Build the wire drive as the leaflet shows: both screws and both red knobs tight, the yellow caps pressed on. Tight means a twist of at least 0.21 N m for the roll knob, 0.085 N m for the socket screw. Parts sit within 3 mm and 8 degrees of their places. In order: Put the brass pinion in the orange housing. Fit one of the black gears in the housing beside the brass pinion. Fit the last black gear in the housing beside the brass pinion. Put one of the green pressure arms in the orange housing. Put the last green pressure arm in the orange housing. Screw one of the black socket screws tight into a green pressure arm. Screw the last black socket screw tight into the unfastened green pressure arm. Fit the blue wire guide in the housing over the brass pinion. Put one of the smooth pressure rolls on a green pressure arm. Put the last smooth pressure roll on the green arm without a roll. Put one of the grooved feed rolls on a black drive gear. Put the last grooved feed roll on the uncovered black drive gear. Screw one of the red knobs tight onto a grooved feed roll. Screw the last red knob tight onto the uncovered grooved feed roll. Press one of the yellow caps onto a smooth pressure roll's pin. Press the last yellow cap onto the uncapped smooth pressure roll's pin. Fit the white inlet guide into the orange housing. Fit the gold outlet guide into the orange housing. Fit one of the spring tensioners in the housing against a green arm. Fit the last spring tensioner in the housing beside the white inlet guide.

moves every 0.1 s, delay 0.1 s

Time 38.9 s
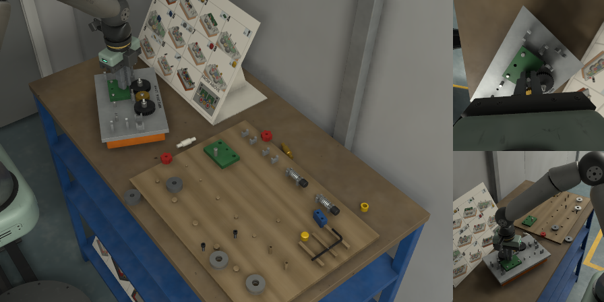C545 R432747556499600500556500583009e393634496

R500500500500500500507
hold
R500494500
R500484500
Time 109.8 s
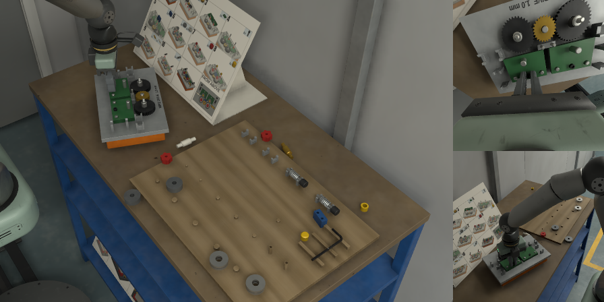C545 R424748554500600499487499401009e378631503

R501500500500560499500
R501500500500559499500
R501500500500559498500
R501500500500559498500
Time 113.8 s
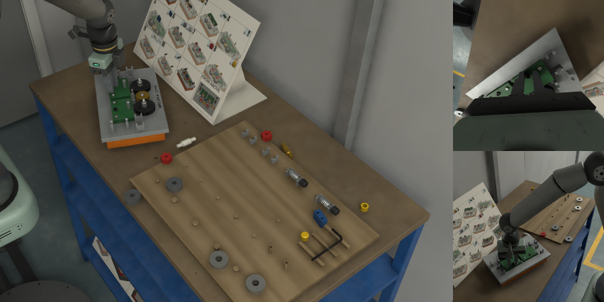C545 R424748554500600499507501600017e390632494

R500500500500441500500
R500500500500445500483
R500500500500466500500
R500500500500489500500
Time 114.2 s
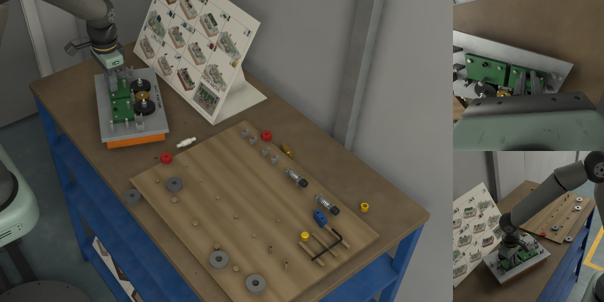C545 R424748554500600499440501580009e393632491

hold
R500500500500504500500
R500500500500525500500
R500500500500547500500
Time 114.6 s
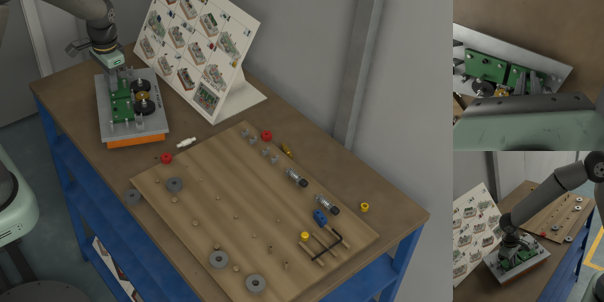C545 R424748554500600499450501586008e393632491

R500500500500557500500
R500500500500559499500
R500500500500559499500
R500500500500559499500
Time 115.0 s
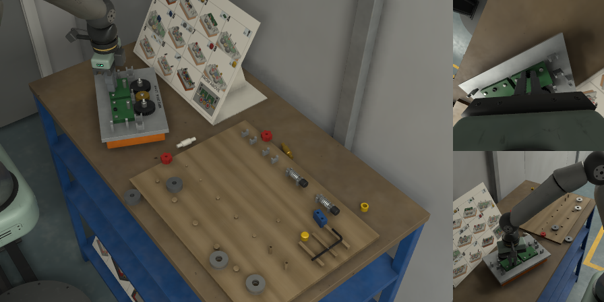C545 R424748554500600499524501597008e390632494

R500500501500559499500
R500500501500559499500
R500500501500559500500
R500500501500559500500
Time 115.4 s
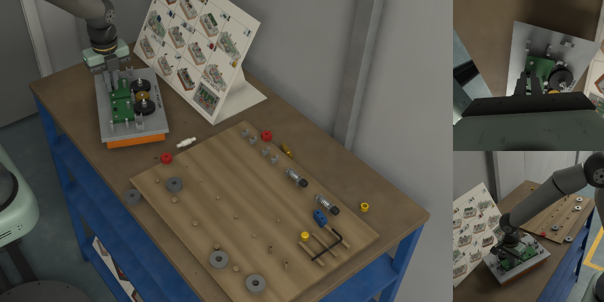C545 R424748554500600499595500531008e386631497

R500500501500559499500
R500500501500559499500
R500500501500559499500
R501500501500559499500
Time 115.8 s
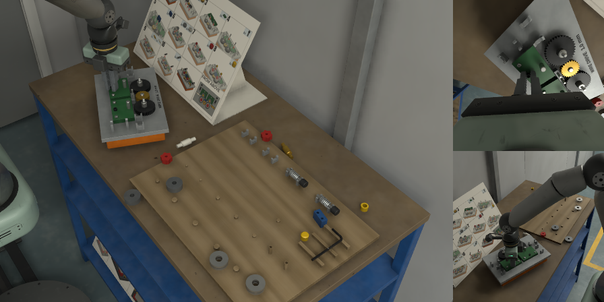C545 R424748554500600499584499445008e382631499

R501500501500559499500
R501500501500559499500
R501500501500560498500
R501500501500560498500
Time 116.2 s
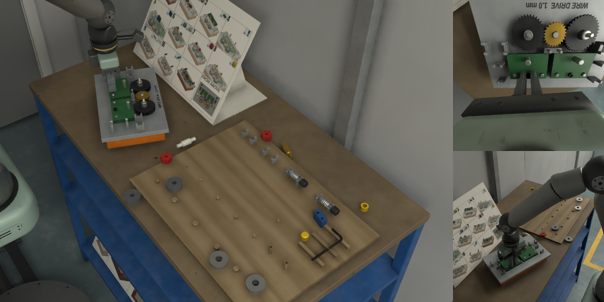C545 R424748554500600499509499400008e379631502

R501500500500559499500e489501508
R501500500500559499500
R501500500500559499500
R501500500500559499500
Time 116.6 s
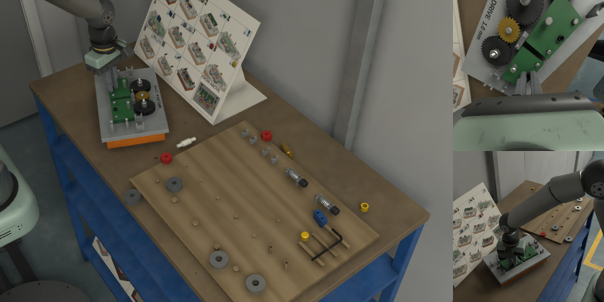C545 R424748554500600499435499424008e376632505

R501500500500559499500
R501500500500559499500
R500500500500559499500
R500500500500555499500
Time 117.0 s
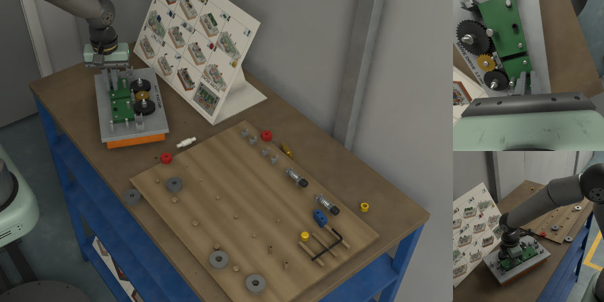C545 R424748554500600500400500503008e372632508

R500500500499534499500
R500500500499512499500
hold
hold
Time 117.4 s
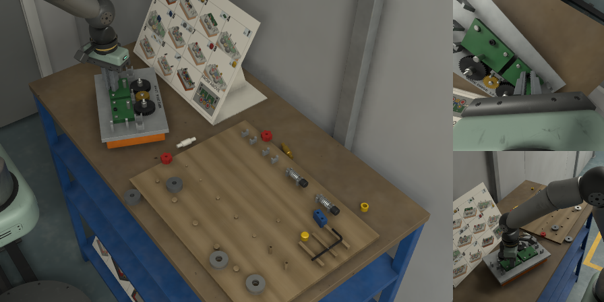C545 R424748554500600499410501544008e370633510

R500500500500500500510
R500500500500500500509
hold
hold
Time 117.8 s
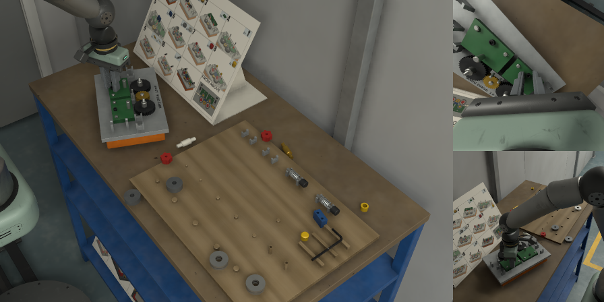C545 R424748554500600499410501544017e370633510

R500500500500495500500
R500500500500475500500
R500500500500453500500
R500500499500443501500
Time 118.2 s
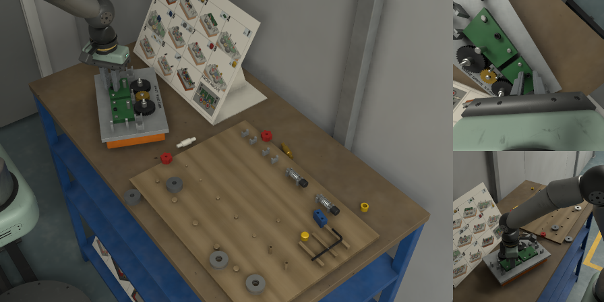C545 R424748554501600499400501508017e371632508

R500500499499441501500
R500500500500441501500
R500500501500441501500
R500500500500441500500
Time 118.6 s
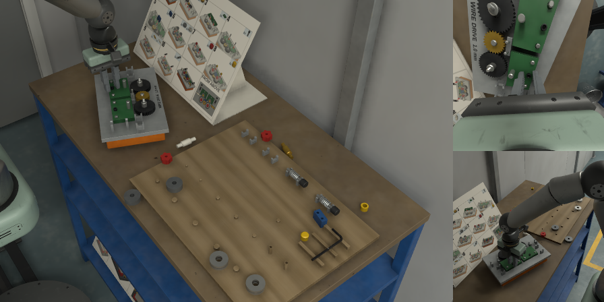C545 R424748554500600499424500435017e374632506

R500500500500440500500
R500500500500441501500
R500500500500441501500
R500500500500441501500
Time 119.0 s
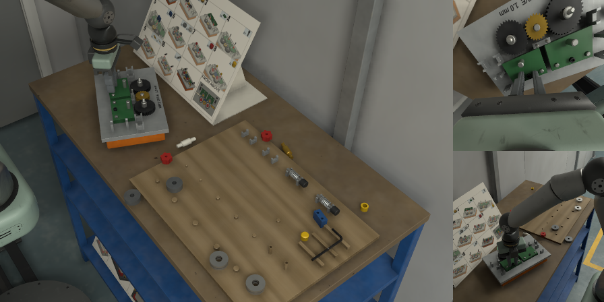C545 R424748554500600499515499401017e379631502

R500500500499441500500
R500500500499441500500
R500500500500441501500
R500500500500441501500
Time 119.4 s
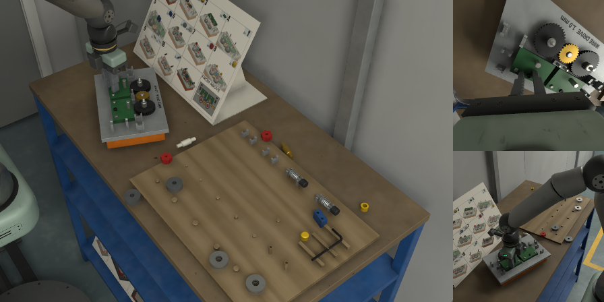C545 R424748554500600499587499450017e382631499

R500500500500441501500
R500499500500441501500
R500499500500441500500
R500500500500441500500
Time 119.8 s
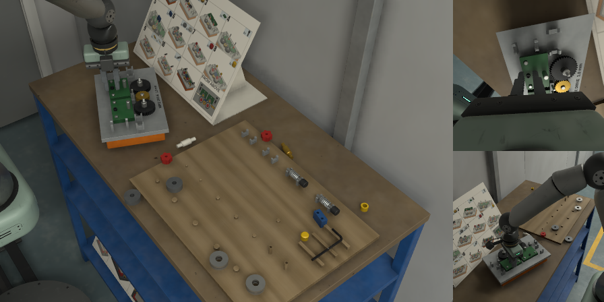C545 R424748554500600499593500537017e385631497

R500500500500441501500
R501500500500441501500
R500500500500441500500
R499500500500441500500
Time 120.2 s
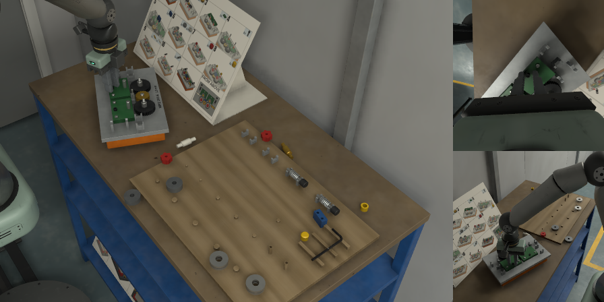C545 R424748554500600499529501596017e389632494

R500500499500441501500
R500500500500441501500
R500500500500445500483
R500500500500466500500
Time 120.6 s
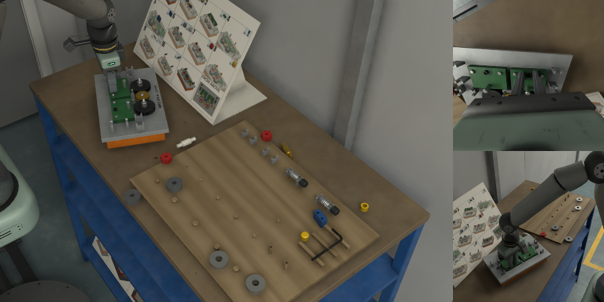C545 R424748554500600499445501583015e393632491

hold
hold
R500500500500504500500
R500500500500525500500
